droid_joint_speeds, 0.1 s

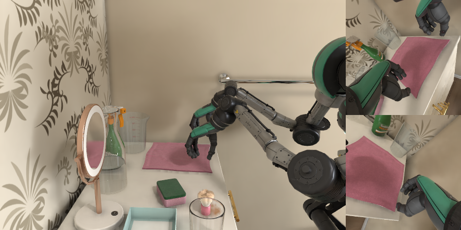R joints 5 28 21 117 22 -85 6, 457 -435 62, -2 -9 -100, 97 -25 0, 32, tips 15 23 124, 21 70 125, 4 70 126, -12 71 122, -28 73 109. L joints 52 -15 -61 75 12 -78 37, 467 -234 59, 0 1 -100, -87 50 0, 32, tips 15 -23 124, 21 -70 125, 4 -70 125, -12 -71 122, -27 -73 109. Torso joints 243. Camera 535 664 472, 4 -96 -29, -100 -4 0

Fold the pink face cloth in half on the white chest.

[-0.08, -0.04, 0.01, 0.00, -0.03, 0.09, -0.01, 0.67, 0.000, 0.000, 0.000, 0.000, 0.000, 0.000, 0.000, 0.000, 0.000, 0.000, 0.000, 0.000, 0.000, 0.000, 0.000, -0.06, 0.05, -0.04, 0.05, -0.03, 0.03, 0.03, 0.67, 0.000, 0.000, 0.000, 0.000, 0.000, 0.000, 0.000, 0.000, 0.000, 0.000, 0.000, 0.000, 0.000, 0.000, 0.000, 0.000]
